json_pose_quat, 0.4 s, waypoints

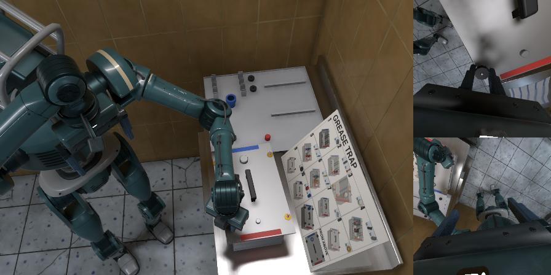R 351 29 562, 0 0 -100, 0 -100 0, 110. L 529 193 162, 0 0 -100, 96 28 0, 29. Base. Camera 794 -47 1144, -45 34 -83, 69 72 -7
{"right": {"position": [0.351, 0.029, 0.562], "rotation": [0.001, -1.000, 0.000, 0.000], "gripper": 0.110}, "left": {"position": [0.529, 0.193, 0.162], "rotation": [0.001, -0.599, -0.801, 0.001], "gripper": 0.029}, "base": [0.000, 0.000, 0.000]}

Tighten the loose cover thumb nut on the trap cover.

{"left": {"rotation": [0.001, -0.882, -0.472, 0.000], "gripper": 0.024}}
